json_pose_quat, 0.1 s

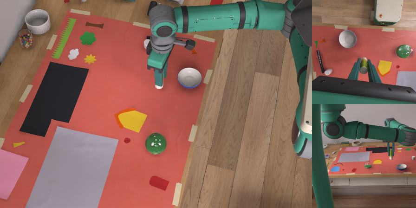R 499 -317 101, 0 0 -100, 10 100 0, 26. Camera 289 576 1368, 13 -53 -84, -97 -26 1
{"arm": {"position": [0.499, -0.317, 0.101], "rotation": [0.000, -0.050, -0.999, 0.001], "gripper": 0.026}}

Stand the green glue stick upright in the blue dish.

{"arm": {"position": [0.494, -0.322, 0.101], "rotation": [-0.001, -0.050, -0.999, 0.002], "gripper": 0.016}}
